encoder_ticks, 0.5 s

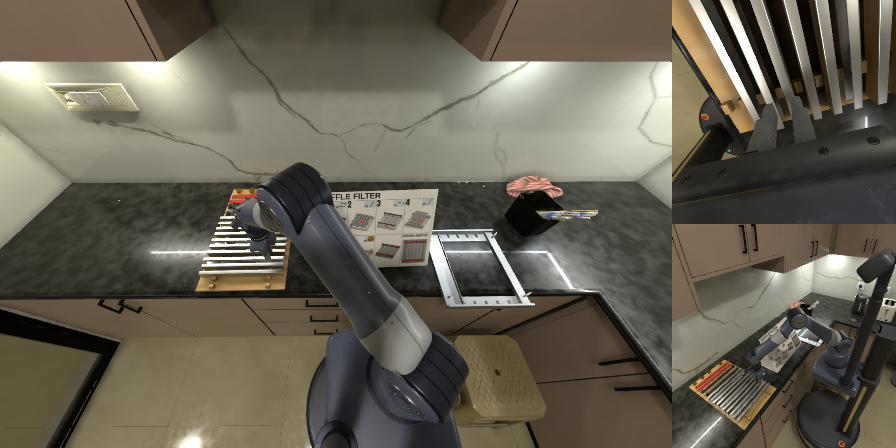R joints -46 60 67 0 53 -43, 440 401 81, 0 0 -100, 100 0 0, 19. Torso joints 575. Base. Head 0 52. Camera 17 155 786, 62 0 -78, 0 -100 0
1520,2730,2809,2049,2654,1554,19,575,0,0,2048,2048,2634

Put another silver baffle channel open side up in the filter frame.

1510,2767,2744,2049,2683,1547,19,575,0,0,2048,2048,2633
